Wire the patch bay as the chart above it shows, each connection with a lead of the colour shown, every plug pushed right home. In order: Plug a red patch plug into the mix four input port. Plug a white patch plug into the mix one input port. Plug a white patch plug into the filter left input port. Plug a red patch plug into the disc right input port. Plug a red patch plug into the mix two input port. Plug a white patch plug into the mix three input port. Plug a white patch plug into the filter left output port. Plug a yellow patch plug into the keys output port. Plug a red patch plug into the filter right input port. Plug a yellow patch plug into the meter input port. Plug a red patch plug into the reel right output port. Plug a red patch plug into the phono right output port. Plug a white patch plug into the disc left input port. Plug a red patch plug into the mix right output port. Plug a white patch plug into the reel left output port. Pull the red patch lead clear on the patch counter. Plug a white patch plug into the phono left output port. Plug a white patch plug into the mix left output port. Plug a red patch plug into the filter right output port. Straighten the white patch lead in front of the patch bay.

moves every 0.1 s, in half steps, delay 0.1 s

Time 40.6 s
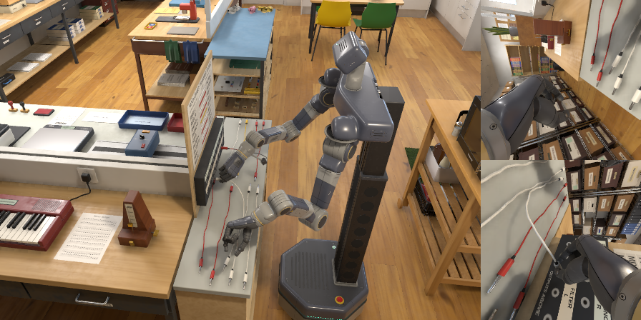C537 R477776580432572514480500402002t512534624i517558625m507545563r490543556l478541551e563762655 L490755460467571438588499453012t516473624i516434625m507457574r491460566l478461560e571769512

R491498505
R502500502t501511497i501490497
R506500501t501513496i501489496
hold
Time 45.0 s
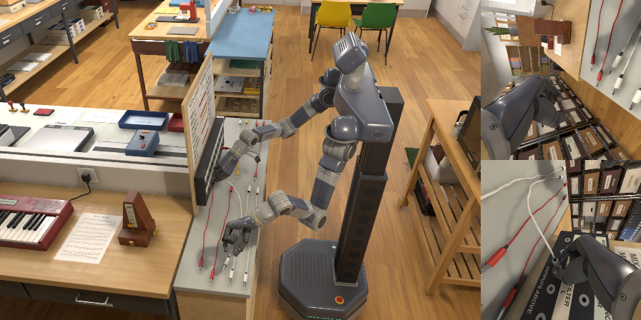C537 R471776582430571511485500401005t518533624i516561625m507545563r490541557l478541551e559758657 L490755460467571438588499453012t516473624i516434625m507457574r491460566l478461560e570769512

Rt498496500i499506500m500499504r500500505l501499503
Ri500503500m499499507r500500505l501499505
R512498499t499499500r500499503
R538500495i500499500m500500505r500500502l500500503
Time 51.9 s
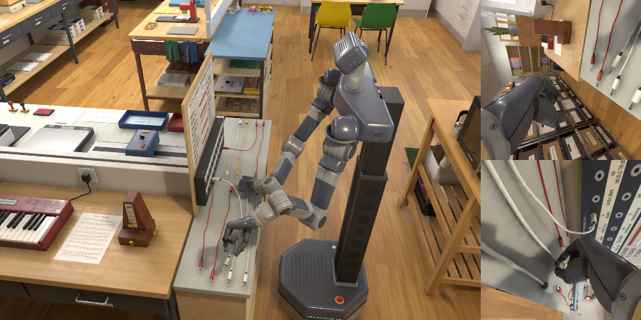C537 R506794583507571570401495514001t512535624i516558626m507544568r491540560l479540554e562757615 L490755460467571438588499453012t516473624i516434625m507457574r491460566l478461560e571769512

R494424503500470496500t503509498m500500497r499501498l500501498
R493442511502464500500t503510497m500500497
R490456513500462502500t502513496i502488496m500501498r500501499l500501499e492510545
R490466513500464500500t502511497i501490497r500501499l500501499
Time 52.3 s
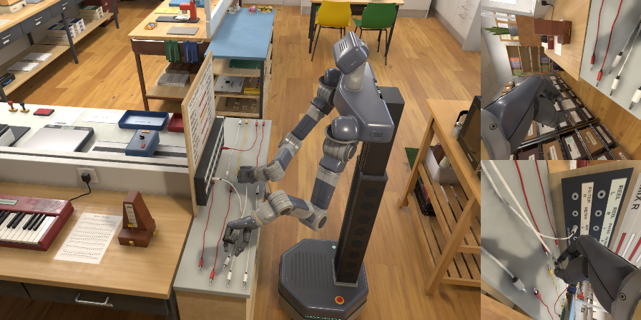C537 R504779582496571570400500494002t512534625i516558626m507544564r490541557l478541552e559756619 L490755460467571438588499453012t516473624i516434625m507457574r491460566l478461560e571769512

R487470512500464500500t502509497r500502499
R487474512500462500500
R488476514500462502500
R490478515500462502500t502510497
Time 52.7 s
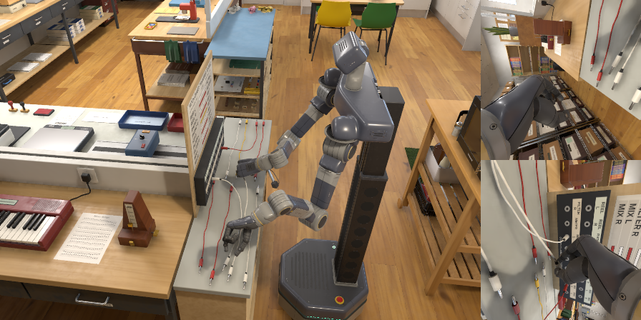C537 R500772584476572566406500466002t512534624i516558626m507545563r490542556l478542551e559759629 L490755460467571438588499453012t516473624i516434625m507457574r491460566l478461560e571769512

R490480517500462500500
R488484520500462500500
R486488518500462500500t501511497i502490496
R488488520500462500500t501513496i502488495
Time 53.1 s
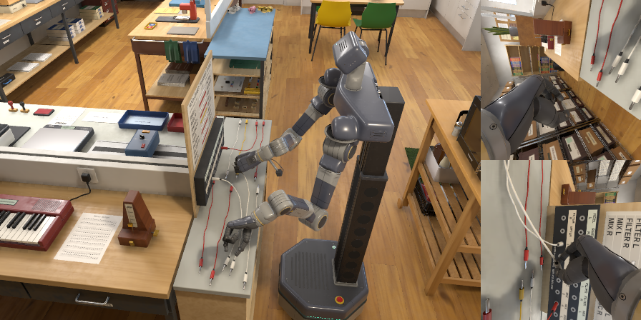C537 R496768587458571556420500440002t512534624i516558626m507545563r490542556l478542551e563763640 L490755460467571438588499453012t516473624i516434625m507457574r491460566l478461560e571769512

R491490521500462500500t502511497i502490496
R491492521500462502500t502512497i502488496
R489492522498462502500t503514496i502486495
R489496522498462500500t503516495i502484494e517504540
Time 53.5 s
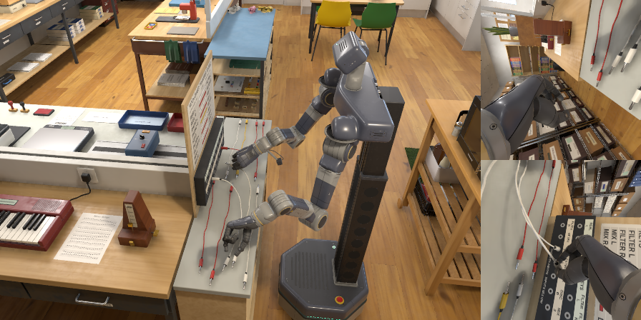C537 R493766590443571542441500419002t511535624i516558626m507545563r490542556l478542551e569766649 L490755460467571438588499453012t516473624i516434625m507457574r491460566l478461560e571769512

R487500522500464500500t504518494i503482493
R486504518500462500500t504519493i504481492
R488514514500462500500
R487530506500468500500
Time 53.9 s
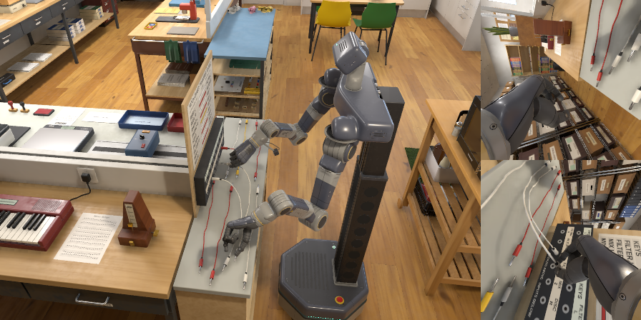C537 R489766593433571524466499406001t511535624i518557626m507545563r490542556l478542551e572767657 L490755460467571438588499453012t516473624i516434625m507457574r491460566l478461560e571769512

R486546498500476500500t506515495i498485494
R485546494500484500500t507508498i496491496r500501499
R487536496500490500500t508507499i497492497
R492518499
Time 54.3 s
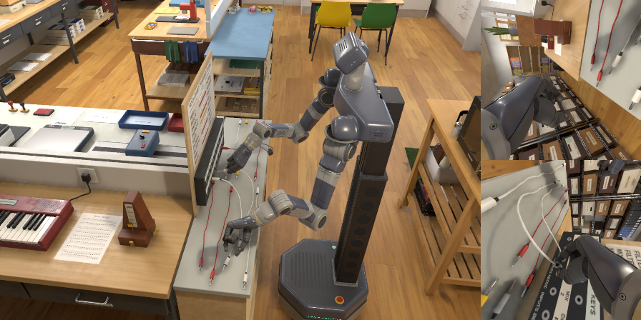C537 R485774593430571511484500401000t509536623i518557626m507545563r490543556l478542551e575767661 L490755460467571438588499453012t516473624i516434625m507457574r491460566l478461560e571769512

R496504500
Rt503510497i501491497
R502498500
hold
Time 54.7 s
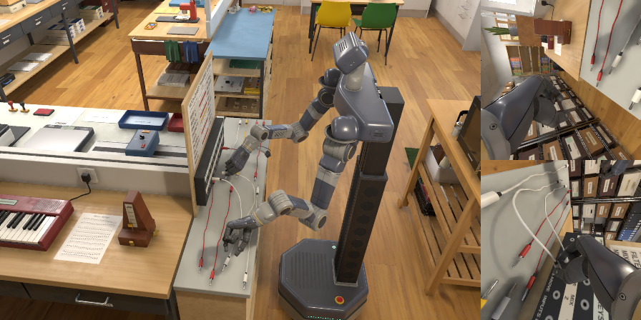C537 R484777592430571509486500401002t513534625i517558626m507545563r490543555l478542551e575767661 L490755460467571438588499453012t516473624i516434625m507457574r491460566l478461560e571769512

hold
hold
R500498502t501510497
R498494498500500496500
R496494499
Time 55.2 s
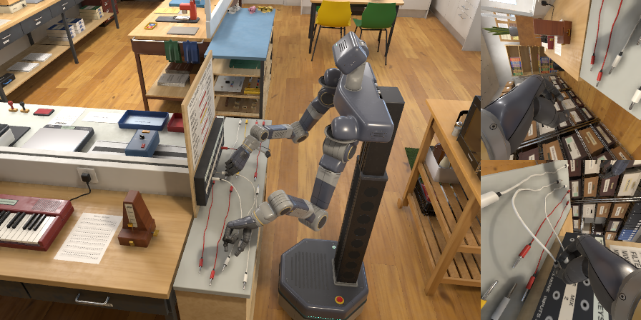C537 R483777592430571509486500401002t513534624i517558626m507545563r490543555l478542551e574767661 L490755460467571438588499453012t516473624i516434625m507457574r491460566l478461560e571769512

R494496501
R496498500
R498498502
R498498502
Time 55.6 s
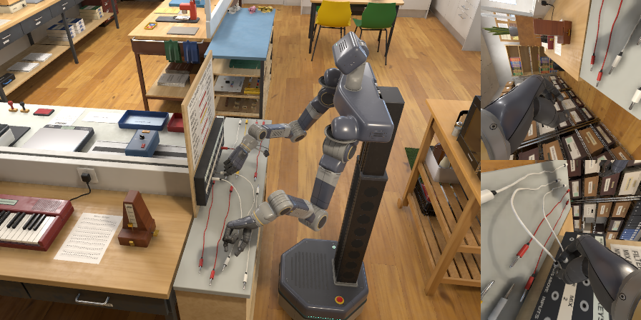C537 R482776592431572509486500401002t512534624i517558626m507545563r490543555l478542551e572765661 L490755460467571438588499453012t516473624i516434625m507457574r491460566l478461560e571769512

R496498502
R494500503
R492500503
R502498502t501513496i501489496
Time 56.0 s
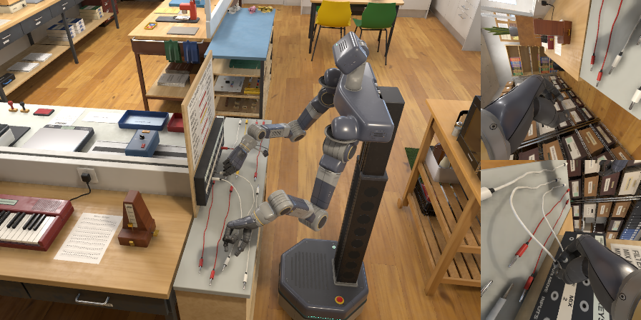C537 R481776592431572509487500401002t513534624i517558626m507545563r490543555l478542551e571765661 L490755460467571438588499453012t516473624i516434625m507457574r491460566l478461560e571769512

Rt500514496i501487496
hold
hold
hold
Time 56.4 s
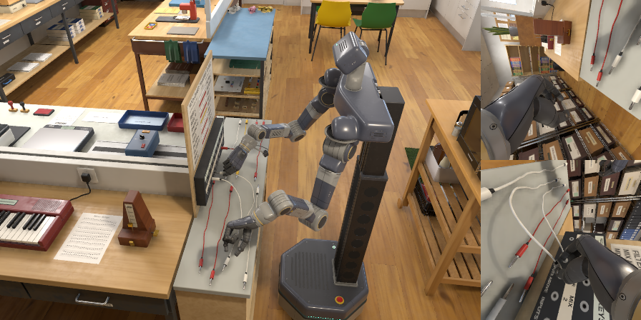C537 R481776592431572509487500401001t512535624i516558626m507545563r490543555l478542551e571765661 L490755460467571438588499453012t516473624i516434625m507457574r491460566l478461560e571769512

hold
R504500503t502514495i503486495
R508500503t502516495i503484494
R508500503500508500500t502514496i502486495
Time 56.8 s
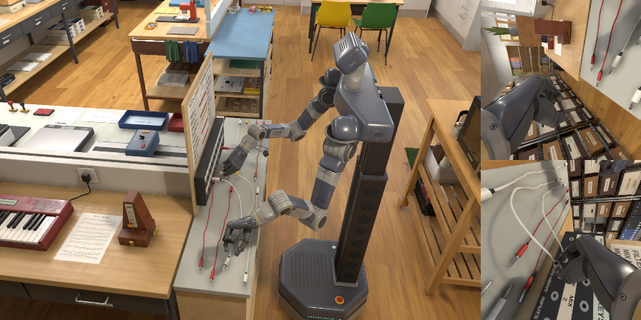C537 R481776592431572509486500401001t512535624i516558626m507545563r490543555l478542551e571765661 L490755460467571438588499453012t516473624i516434625m507457574r491460566l478461560e571769512

R508498503500514500500t502508498i500491497
R506498501500510500500i501491497
R504498501t503509497
hold
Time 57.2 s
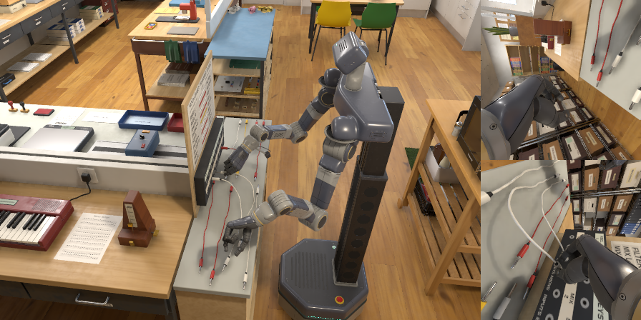C537 R482776592432572514480500402001t510535624i516558626m507545563r490543555l478542551e573766659 L490755460467571438588499453012t516473624i516434625m507457574r491460566l478461560e571769512

hold
hold
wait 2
R504500501
hold
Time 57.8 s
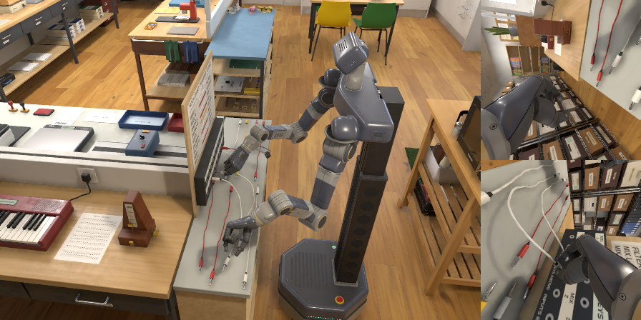C537 R483776592432572514480500402001t510535624i516558626m507545563r490543555l478542551e573766659 L490755460467571438588499453012t516473624i516434625m507457574r491460566l478461560e571769512

hold
hold
R502498500500504498500
R500498498500510496500
R500498498500510496500
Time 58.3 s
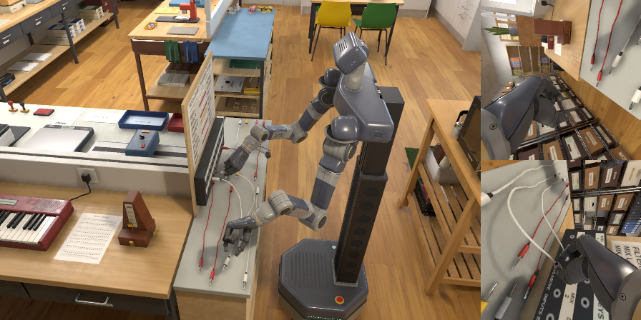C537 R483776592433573515478500402001t510535624i516558626m507545563r490543555l478542551e573766659 L490755460467571438588499453012t516473624i516434625m507457574r491460566l478461560e571769512

R500498500
R500498500t504509498
R498500502
R496500502
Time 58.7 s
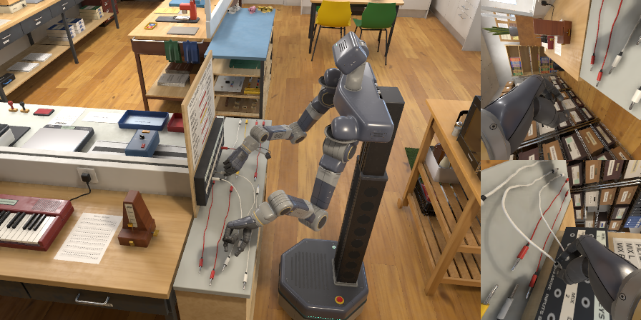C537 R482776592435574518474500403001t511535624i516558626m507545563r490543555l478542551e571766658 L490755460467571438588499453012t516473624i516434625m507457574r491460566l478461560e571769512

R496498502
R496498502
R494500503
R492500503
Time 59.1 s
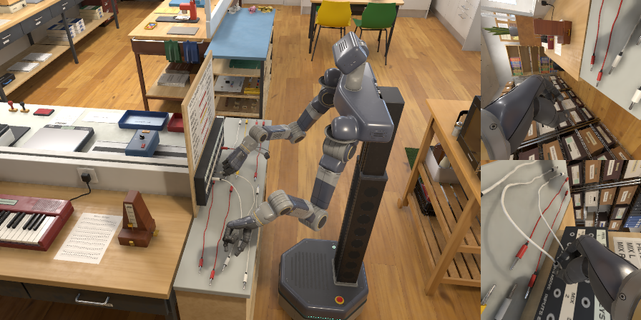C537 R481776592435574518474500403002t511534624i516558626m507545563r490543555l478542551e570765658 L490755460467571438588499453012t516473624i516434625m507457574r491460566l478461560e571769512

R493500505
R492498503
R490498503
R490498503
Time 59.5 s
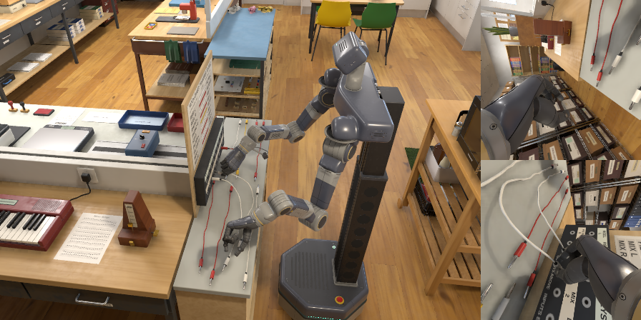C537 R479777592435574518474500403002t512534624i516557626m507545563r490543555l478542551e569765658 L490755460467571438588499453012t516473624i516434625m507457574r491460566l478461560e571769512

R504498501t501513496i501490496
Ri501489496
R502502502
hold
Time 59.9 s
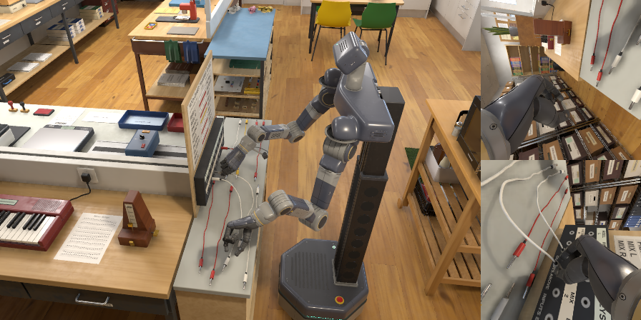C537 R479776592435574518474500403002t511535624i516557626m507545563r490543555l478542551e569765658 L490755460467571438588499453012t516473624i516434625m507457574r491460566l478461560e571769512

hold
hold
R500500502t504513496i502487495
R496500502t505515495i503485494
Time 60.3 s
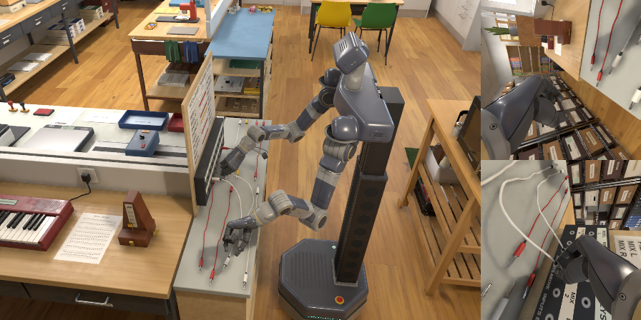C537 R479777592435574518474500403002t511535624i516557626m507545563r490543555l478542551e569765658 L490755460467571438588499453012t516473624i516434625m507457574r491460566l478461560e571769512

R492498503t503510497i502490497
R493498505t500503499i500498499
Rt498499500i499502500
R497500504500496502500t498498500i499503500
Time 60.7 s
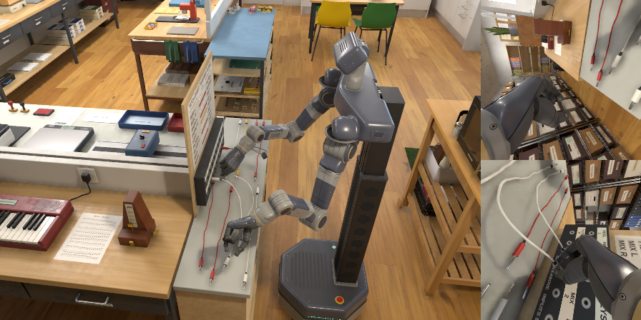C537 R478777592435574517474500403002t513533624i517557625m507545563r490543555l478542551e568764658 L491754460467571438588499453012t516473624i516434625m507457574r491460566l478461560e571769512

R500500504500492502500t499497500i499504500
R507500505500488504500t500496500i499505500m500500501r500499501l500500501
R511500505501486506500t502497500m500498504r500498504l500498504
R510500503499488504500t503499500m500497505l500499503
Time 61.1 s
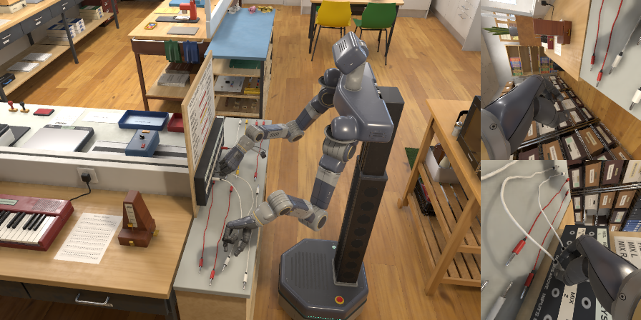C537 R478777593433573514480500402008t511530624i515562625m507545563r490543556l478542551e569764660 L490755460467571438588499453012t516473624i516434625m507457574r491460566l478461560e570769512

R506500503500492502500t503507500i501495500m499499510r500498509l501498507
R502500504500496502500t502507500
Rt501506500i501494500
R500498502t501502499i500498499
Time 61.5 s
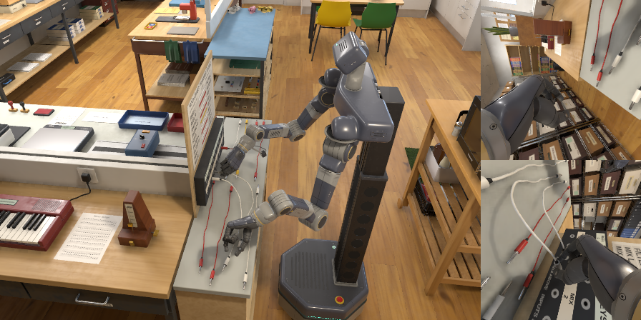C537 R478777593430571510486500401003t515533625i516560626m506543573r490540565l479539558e570765661 L490755460467571438588499453012t516473624i516434625m507457574r491460566l478461560e571769512

Rt502514495i502486495m500500499r500500499l500500499
Rt503525490i504475489m500500497r500500497l500500497
Rt504532485i506470484l501500497
R500500502m500500497r500500497
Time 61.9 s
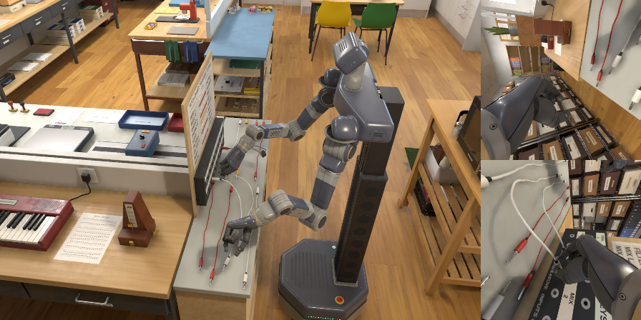C537 R478777593430571510486500401001t515535624i517558625m506544573r490540565l479539558e570765661 L490755460467571438588499453012t516473624i516434625m507457574r491460566l478461560e571769512

R498500502m500500497r500500497l501501498
R494498503i506471485m500500497l500500498
R491498505m500500497r500500497l500500498
R487498506m500500497l500500498
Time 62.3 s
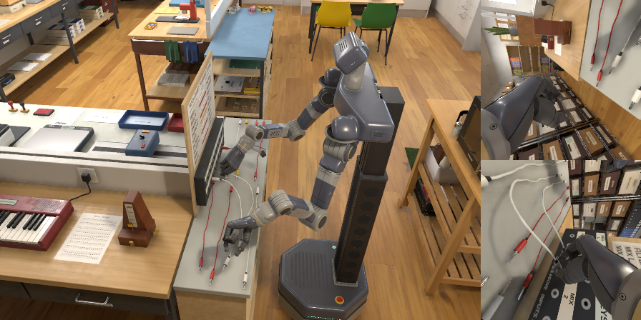C537 R478777593430571510486500401000t515536624i516558625m506544569r490540561l479540555e570764661 L491754460467571438588499453012t516473624i516434625m507457574r491460566l478461560e571769512

R481498508m500500497r500501497l500501498
R477500509
R479500507m500500497l500501498
R477500509r499501499
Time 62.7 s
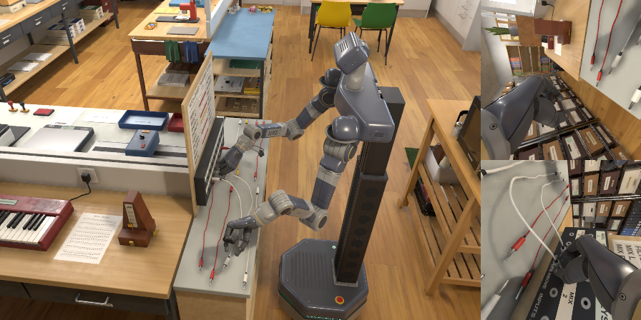C537 R476777593431571509486500401000t516535624i516557625m506544566r491541558l479540552e568763661 L491754460467571438588499453012t516473624i516434625m507457574r491460566l478461560e571769512

R473502511
R475502511m500501499r499501499l500501499
R479502509t501521492i504480492l500501500
Rt500505499i501495499m500500501l500500501
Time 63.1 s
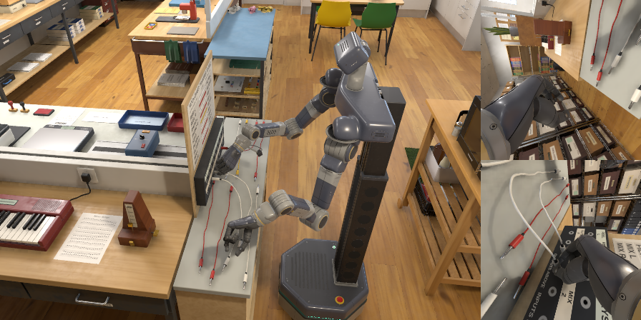C537 R474776593431571509487500401001t517535624i516557625m506544564r490541557l478541551e566762662 L491754460467571438588500453012t516473624i516434625m507457574r491460566l478461560e571769512

R491502507t500499500i499501500m500499501r501499501l500499500
R495502507t499498500i497502499
R499500504t499497499i499502499
R504498503t499494500i499504500m500500501r500500501l501500501
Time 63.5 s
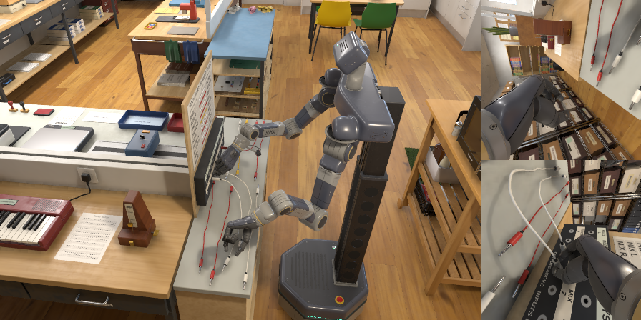C537 R472777594430571510486500401004t518533624i516560625m506544564r490541557l478541551e566762662 L490755460467571438588499453012t516473624i516434625m507457574r491460566l478461560e570769512

Rt498494500i498506500m500499505r499500503l501498503
Ri499506500m500500504l501499505
Rt498499500i499502500m500500503r500500506
Rm500500502l500500502
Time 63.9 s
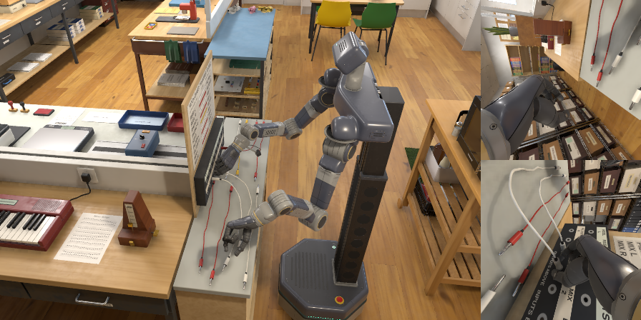C537 R472776594430571510486500401012t516527624i515566625m506543568r490541560l479539554e566762662 L490754460467571438588499453012t516473624i516434625m507457574r491460566l478461560e570769512

R508498499m500500502r500500504l500500502
R512498499m500500502
R514498498m500500502r500500502l500500502
R512498499m500500502l500500502
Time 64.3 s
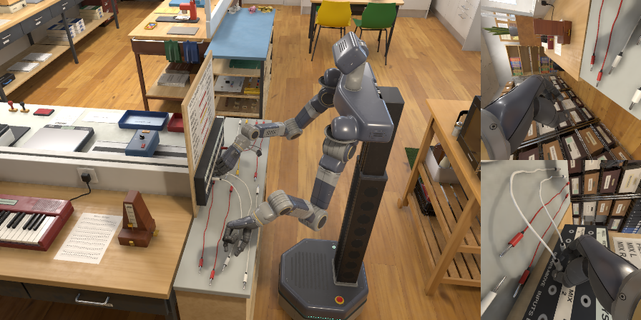C537 R473777594430571510486500401012t515527624i515567625m506543570r490540565l479539557e567763662 L490755460467571438588499453012t516473624i516434625m507457574r491460566l478461560e571769512

R510498499m500500502
Rt500504500i501496500m500500503
hold
Rt500504500i501496500
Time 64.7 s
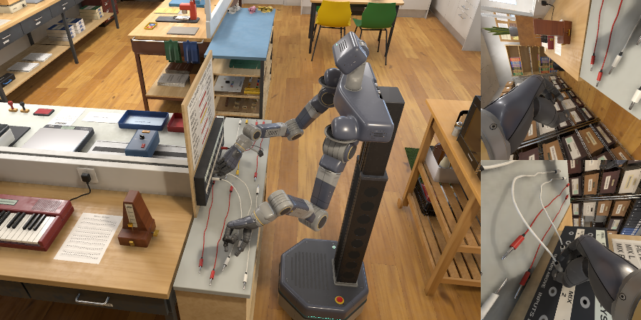C537 R475776593430571510486500401011t515528624i515566625m507543573r490541566l478539559e568763661 L490755460467571438588499453012t516473624i516434625m507457574r491460566l478461560e571769512

Rt500504500i500496500
Ri500496500
Rt500504500i500496500
Rt499499500i500496500
